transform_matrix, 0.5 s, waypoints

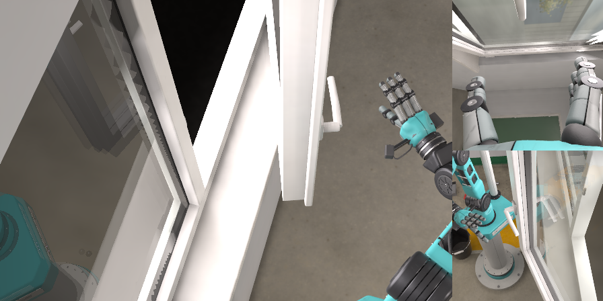R 410 -219 1424, 100 9 1, -1 1 100, 106, tips 0 -64 122, 19 63 123, 0 62 123, -19 62 123. Camera -104 330 2709, 41 -13 -90, -46 -88 -8
matrix: -0.089 -0.010 0.996 0.410 0.996 0.010 0.089 -0.219 -0.011 1.000 0.009 1.424; gripper: 0.106; thumb: 0.000 -0.064 0.122; index: 0.019 0.063 0.123; middle: 0.000 0.062 0.123; ring: -0.019 0.062 0.123

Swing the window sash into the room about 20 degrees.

done
